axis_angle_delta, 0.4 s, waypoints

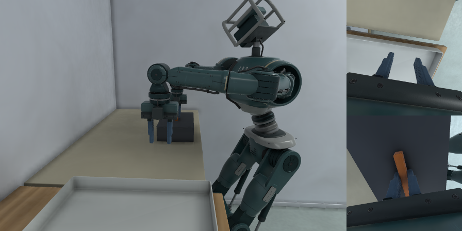R 338 -264 917, 0 0 -100, -95 30 0, 16. L 544 336 1003, 0 0 -100, -93 36 0, 46. Base. Camera 686 1105 1284, -23 -94 -25, -97 23 0

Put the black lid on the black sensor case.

right gripper: 3.4
left position: 0.0 0.0 0.0
base: 0.0 0.0 0.0
